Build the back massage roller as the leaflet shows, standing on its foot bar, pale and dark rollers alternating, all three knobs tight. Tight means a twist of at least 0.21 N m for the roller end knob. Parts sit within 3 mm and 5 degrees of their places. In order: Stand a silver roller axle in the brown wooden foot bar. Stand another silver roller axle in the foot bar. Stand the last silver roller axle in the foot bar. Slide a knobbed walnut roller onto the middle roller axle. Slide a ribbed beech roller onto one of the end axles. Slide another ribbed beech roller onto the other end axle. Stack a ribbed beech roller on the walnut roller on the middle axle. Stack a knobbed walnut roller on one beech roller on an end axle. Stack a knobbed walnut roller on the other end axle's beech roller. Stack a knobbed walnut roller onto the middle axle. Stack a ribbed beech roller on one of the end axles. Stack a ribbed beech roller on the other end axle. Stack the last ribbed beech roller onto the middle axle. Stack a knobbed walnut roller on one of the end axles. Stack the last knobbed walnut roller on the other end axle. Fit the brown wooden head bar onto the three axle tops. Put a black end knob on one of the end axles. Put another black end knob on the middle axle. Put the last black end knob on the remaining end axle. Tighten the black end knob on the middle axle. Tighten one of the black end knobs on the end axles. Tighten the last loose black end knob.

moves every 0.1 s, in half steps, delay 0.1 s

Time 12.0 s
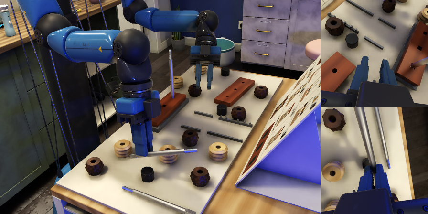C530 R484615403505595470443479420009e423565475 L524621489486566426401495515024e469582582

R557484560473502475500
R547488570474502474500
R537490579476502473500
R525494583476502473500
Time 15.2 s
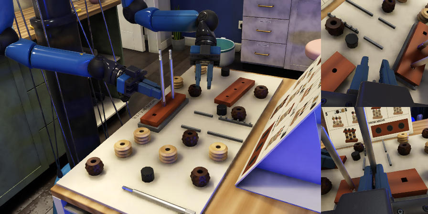C530 R492618476584520450449500414009e367581515 L524621489486566426401495515024e469582582

R499510498
R499508498
R500508500
R500508500
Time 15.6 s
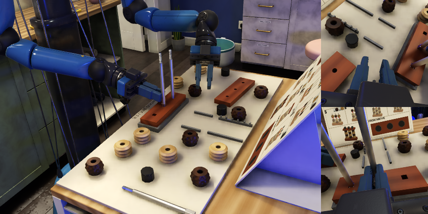C530 R492620476584520450449500414009e368581515 L524621489486566426401495515024e469582582

R500510500
R498510501
R498506501
hold
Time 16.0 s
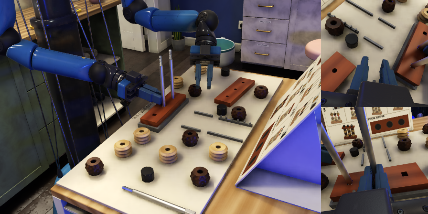C530 R492622476584520450449500414009e369581515 L524621489486566426401495515024e469582582

hold
hold
R500500500500500500515
hold
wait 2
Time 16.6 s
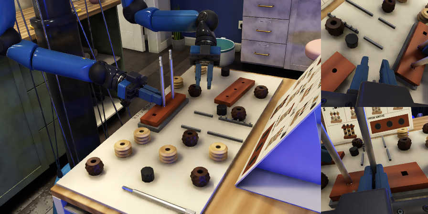C530 R492622476584520450448500414016e369581515 L524621489486566426401495515024e469582582

hold
hold
R495496503
R486492508
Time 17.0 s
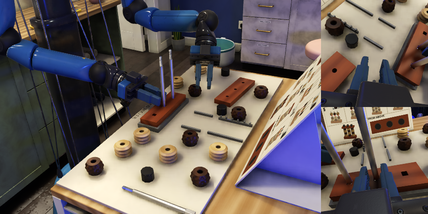C530 R492622476584520449448500414024e369581515 L524621489486566426401495515024e469582582

R475484510502500499504
R467476506505504497500
R467472494511510492500
R473470480518514487500
